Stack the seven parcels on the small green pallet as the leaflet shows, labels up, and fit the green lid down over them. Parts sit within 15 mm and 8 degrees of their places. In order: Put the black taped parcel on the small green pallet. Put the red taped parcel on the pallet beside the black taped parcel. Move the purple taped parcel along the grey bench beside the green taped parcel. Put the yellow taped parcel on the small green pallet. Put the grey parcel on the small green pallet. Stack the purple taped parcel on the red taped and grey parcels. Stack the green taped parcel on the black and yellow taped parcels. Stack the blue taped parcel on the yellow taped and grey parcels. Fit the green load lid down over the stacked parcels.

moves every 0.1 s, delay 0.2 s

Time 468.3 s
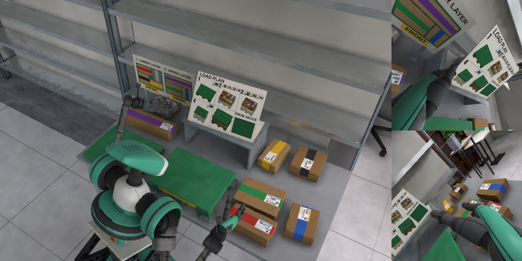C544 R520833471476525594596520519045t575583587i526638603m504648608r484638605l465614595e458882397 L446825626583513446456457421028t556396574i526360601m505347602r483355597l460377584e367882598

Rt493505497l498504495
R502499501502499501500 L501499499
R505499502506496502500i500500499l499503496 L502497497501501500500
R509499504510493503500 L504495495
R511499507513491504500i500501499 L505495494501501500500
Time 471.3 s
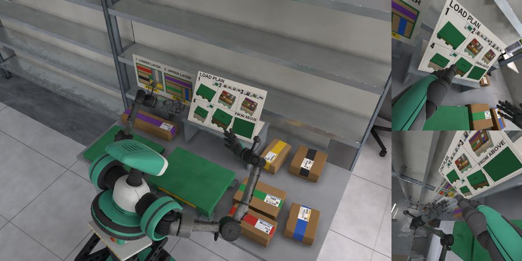C544 R516809553402496519516538591028t556604574i527641600m505653602r483645597l460621587e527854464 L466811602574531440454457422028t556396574i527359600m505347602r483355597l460378585e382863606

R535489498488514491500 L496501505497496501500
R541486488491517492500 L497501505498497501500
R545483479492517492500e499471489 L497500505498497501500
R544481473494517493500e498473485 L497501505497497500500
R541481470496516495500e498477486 L497500504
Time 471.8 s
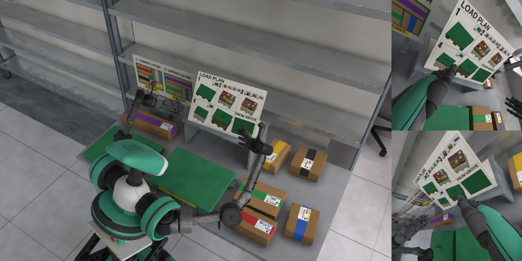C544 R534805555410518539543551575029t556604574i527641600m505653602r483645597l460621587e528839465 L464812604577529443460452422028t556396574i527359600m505347602r483355597l460378585e381863606

R532484472498514496500 L497500503498498500500
R524488477499510497500 L498500503
R513492487499506499500 L499500502499499500500
hold
R500499500500500500500
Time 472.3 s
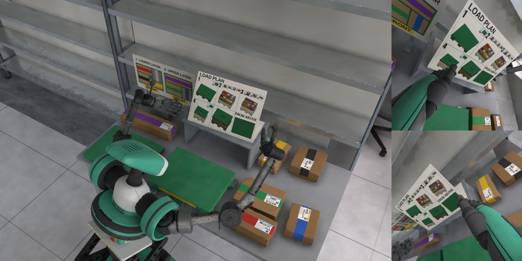C544 R552797543423527557562550560029t556604574i527641600m505653602r483645597l460622587e527831460 L463812606579527445463449422028t556396574i527359600m505347602r483355597l460378585e380864606

hold
hold
hold
hold
B500496501
B501490502
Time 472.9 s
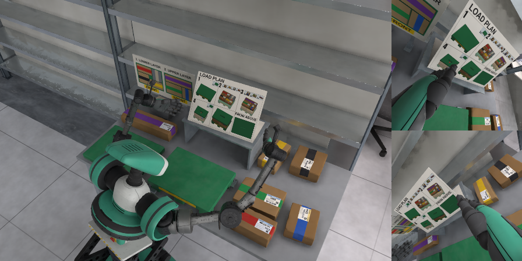C544 R552797543423527558562551559029t556604574i527641600m505653602r483645597l460622587e527831460 L463812606579527445463449422028t556396574i527359600m505347602r483355597l460378585e380864606

B502482503
B502474504
B502466506
B503459508
B504453509
